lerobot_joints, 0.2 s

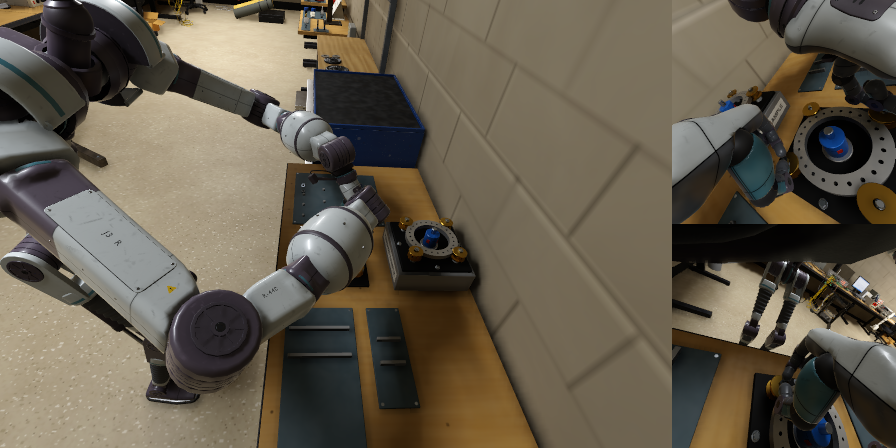R joints 86 37 -79 95 105 -94 -100, 573 -92 855, -1 -1 -100, -92 38 0, 0, tips 25 44 133, 27 71 136, 9 53 89. L joints 72 38 -63 106 49 -61 18, 701 30 856, 0 0 -100, -74 67 0, 0, tips 24 -43 134, 27 -70 136, 9 -54 89. Torso joints 481. Base. Camera 548 -707 1554, 9 74 -66, 100 -5 8
{"right_j1.pos": 86.4, "right_j2.pos": 36.6, "right_j3.pos": -79.1, "right_j4.pos": 95.5, "right_j5.pos": 105.3, "right_j6.pos": -94.0, "right_j7.pos": -99.6, "right_grip.pos": 0, "right_thumb_x.pos": 24.8, "right_thumb_y.pos": 44.0, "right_thumb_z.pos": 132.9, "right_index_x.pos": 27.4, "right_index_y.pos": 71.3, "right_index_z.pos": 135.5, "right_middle_x.pos": 8.7, "right_middle_y.pos": 53.2, "right_middle_z.pos": 88.5, "left_j1.pos": 72.3, "left_j2.pos": 38.1, "left_j3.pos": -63.3, "left_j4.pos": 105.5, "left_j5.pos": 49.3, "left_j6.pos": -61.4, "left_j7.pos": 18.1, "left_grip.pos": 0, "left_thumb_x.pos": 24.0, "left_thumb_y.pos": -42.8, "left_thumb_z.pos": 133.5, "left_index_x.pos": 27.5, "left_index_y.pos": -70.2, "left_index_z.pos": 135.6, "left_middle_x.pos": 8.7, "left_middle_y.pos": -54.3, "left_middle_z.pos": 88.7, "t1.pos": 481.4, "forward.pos": 0.0, "left.pos": 0.0, "turn_left.pos": 0.0}

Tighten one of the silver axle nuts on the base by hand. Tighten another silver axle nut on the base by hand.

{"right_j1.pos": 84.2, "right_j2.pos": 40.7, "right_j3.pos": -76.9, "right_j4.pos": 98.2, "right_j5.pos": 105.3, "right_j6.pos": -83.8, "right_j7.pos": -85.7, "right_grip.pos": 0, "right_thumb_x.pos": 25.2, "right_thumb_y.pos": 50.5, "right_thumb_z.pos": 130.0, "right_index_x.pos": 28.8, "right_index_y.pos": 63.3, "right_index_z.pos": 131.3, "right_middle_x.pos": 8.7, "right_middle_y.pos": 53.3, "right_middle_z.pos": 85.3, "left_j1.pos": 76.8, "left_j2.pos": 38.3, "left_j3.pos": -67.1, "left_j4.pos": 100.0, "left_j5.pos": 67.2, "left_j6.pos": -56.7, "left_j7.pos": -7.2, "left_grip.pos": 0, "left_thumb_x.pos": 25.0, "left_thumb_y.pos": -48.8, "left_thumb_z.pos": 130.5, "left_index_x.pos": 28.5, "left_index_y.pos": -64.1, "left_index_z.pos": 132.7, "left_middle_x.pos": 8.7, "left_middle_y.pos": -54.3, "left_middle_z.pos": 85.5, "t1.pos": 481.2, "forward.pos": 0.0, "left.pos": 0.0, "turn_left.pos": 0.0}
